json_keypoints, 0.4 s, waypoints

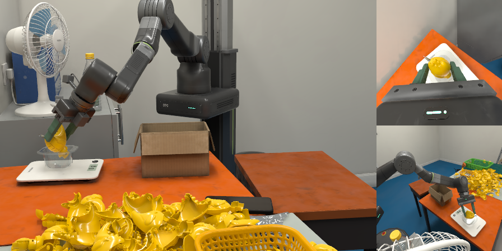R 827 10 110, 21 -58 -79, -97 -6 -22, 55. Camera 1663 986 425, -82 -52 -23, -53 85 -2
{"arm": {"points": [801.4, 79.3, 204.1, 863.4, 12.0, 118.0, 790.7, 7.8, 101.4]}}

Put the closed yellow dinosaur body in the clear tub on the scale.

{"arm": {"points": [800.8, 78.5, 195.6, 861.7, 11.8, 108.8, 791.5, 7.7, 92.7]}}
